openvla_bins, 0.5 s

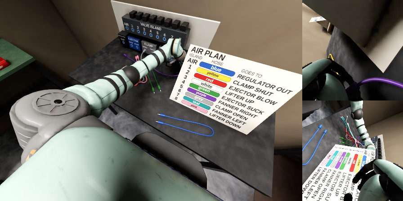R 408 47 239, 28 24 93, -72 -59 37, 13, tips 14 22 90, 14 58 91, 5 36 62. L 231 -208 679, 18 14 97, -90 -38 22, 3, tips 16 -27 90, 15 -48 91, 6 -38 52. Base. Head 30 56. Camera 540, -5 -49 -87

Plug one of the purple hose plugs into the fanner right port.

128 128 128 128 128 128 41 128 128 128 128 128 128 128 128 128 128 128 128 128 128 128 1 128 128 128 128 128 128 128 128 128 128 128 128 128 128
